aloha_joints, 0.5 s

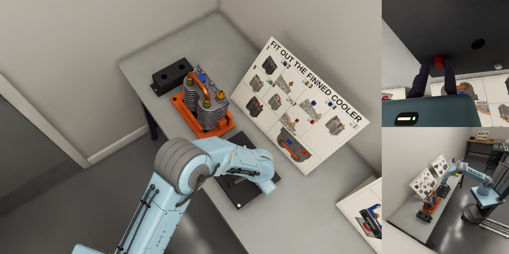R joints 8 56 -30 97 40 34 -39, 570 -271 44, 14 -11 -98, 60 80 -1, 32. Torso joints 578. Base. Camera 233 -139 1081, 40 12 -91, 30 -95 0
[0.136, 0.980, -0.525, 1.689, 0.704, 0.600, -0.676, 0.45, 0.578, 0.000, 0.000, 0.000]

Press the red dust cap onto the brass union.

[0.142, 0.986, -0.516, 1.689, 0.711, 0.590, -0.681, 0.00, 0.578, 0.000, 0.000, 0.000]
